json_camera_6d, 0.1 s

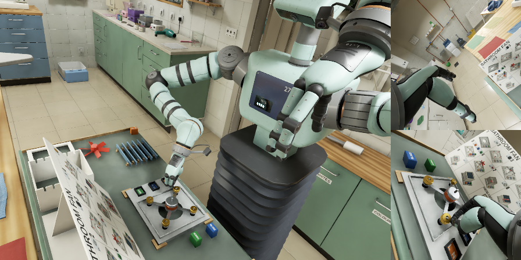R -79 193 861, -15 85 50, -48 38 -79, 0, tips 9 40 100, 15 39 101, 5 37 53. L 126 6 309, -14 85 50, 75 -24 62, 81, tips 13 10 103, 18 -89 104, 3 -90 105. Base. Camera 1512, 14 -85 -51
{"right": {"position": [-0.079, 0.193, 0.861], "rotation": [0.866, 0.356, -0.351, -0.478, 0.382, -0.791], "gripper": 0.000, "thumb": [0.009, 0.040, 0.100], "index": [0.015, 0.039, 0.101], "middle": [0.005, 0.037, 0.053]}, "left": {"position": [0.126, 0.006, 0.309], "rotation": [-0.649, -0.461, 0.606, 0.749, -0.244, 0.616], "gripper": 0.081, "thumb": [0.013, 0.010, 0.103], "index": [0.018, -0.089, 0.104], "middle": [0.003, -0.090, 0.105]}, "base": [0.000, 0.000, 0.000]}

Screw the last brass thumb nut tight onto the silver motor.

{"right": {"position": [-0.074, 0.193, 0.863], "rotation": [0.869, 0.353, -0.346, -0.473, 0.389, -0.790], "gripper": 0.000, "thumb": [0.018, 0.067, 0.081], "index": [0.021, 0.014, 0.082], "middle": [0.005, 0.038, 0.053]}, "left": {"position": [0.129, 0.006, 0.309], "rotation": [-0.648, -0.463, 0.605, 0.749, -0.242, 0.617], "gripper": 0.081, "thumb": [0.013, 0.010, 0.103], "index": [0.018, -0.089, 0.104], "middle": [0.003, -0.090, 0.105]}, "base": [0.000, 0.000, 0.000]}
